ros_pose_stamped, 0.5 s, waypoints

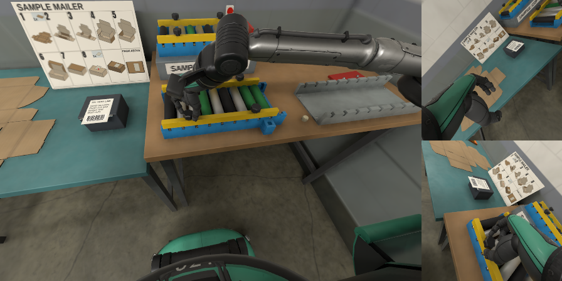R 460 -12 945, 0 0 -100, 76 64 0, 20, tips 13 22 125, 18 69 126, 7 45 70, -10 42 62, -22 41 56. L 274 559 1063, 1 0 -100, -98 19 -1, 46, tips 15 -16 124, 24 -78 126, 7 -77 125, -10 -40 66, -22 -39 59. Base. Head -10 45. Camera 151 -14 1243, 57 -12 -81, -17 -98 3
right_pose: {position: {x: 0.4597, y: -0.0116, z: 0.9455}, orientation: {x: 0.422, y: 0.907, z: 0.000, w: 0.001}}
right_gripper: {position: 0.0197}
right_thumb: {thumb_x: 0.0131, thumb_y: 0.0222, thumb_z: 0.1247}
right_index: {index_x: 0.0176, index_y: 0.0689, index_z: 0.1257}
right_middle: {middle_x: 0.0068, middle_y: 0.0450, middle_z: 0.0696}
right_ring: {ring_x: -0.0098, ring_y: 0.0419, ring_z: 0.0619}
right_little: {little_x: -0.0217, little_y: 0.0407, little_z: 0.0562}
left_pose: {position: {x: 0.2737, y: 0.5593, z: 1.0629}, orientation: {x: -0.635, y: 0.773, z: -0.004, w: 0.003}}
left_gripper: {position: 0.0461}
left_thumb: {thumb_x: 0.0152, thumb_y: -0.0163, thumb_z: 0.1243}
left_index: {index_x: 0.0244, index_y: -0.0777, index_z: 0.1258}
left_middle: {middle_x: 0.0065, middle_y: -0.0770, middle_z: 0.1251}
left_ring: {ring_x: -0.0097, ring_y: -0.0400, ring_z: 0.0660}
left_little: {little_x: -0.0216, little_y: -0.0387, little_z: 0.0593}
base: {forward: 0.0000, left: 0.0000, turn_left: 0.000}
head: {pan: -0.174, tilt: 0.784}

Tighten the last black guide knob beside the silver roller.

right_pose: {position: {x: 0.4600, y: -0.0118, z: 0.9454}, orientation: {x: 0.422, y: 0.907, z: 0.000, w: 0.001}}
right_gripper: {position: 0.0000}
right_thumb: {thumb_x: 0.0039, thumb_y: 0.0387, thumb_z: 0.1239}
right_index: {index_x: 0.0267, index_y: 0.0531, index_z: 0.1237}
right_middle: {middle_x: 0.0068, middle_y: 0.0449, middle_z: 0.0696}
right_ring: {ring_x: -0.0099, ring_y: 0.0419, ring_z: 0.0615}
right_little: {little_x: -0.0214, little_y: 0.0407, little_z: 0.0557}
left_pose: {position: {x: 0.2740, y: 0.5591, z: 1.0629}, orientation: {x: -0.635, y: 0.773, z: -0.004, w: 0.003}}
left_gripper: {position: 0.0458}
left_thumb: {thumb_x: 0.0154, thumb_y: -0.0169, thumb_z: 0.1243}
left_index: {index_x: 0.0244, index_y: -0.0778, index_z: 0.1258}
left_middle: {middle_x: 0.0065, middle_y: -0.0769, middle_z: 0.1251}
left_ring: {ring_x: -0.0097, ring_y: -0.0400, ring_z: 0.0659}
left_little: {little_x: -0.0213, little_y: -0.0388, little_z: 0.0586}
base: {forward: 0.0001, left: 0.0000, turn_left: 0.000}
head: {pan: -0.177, tilt: 0.784}
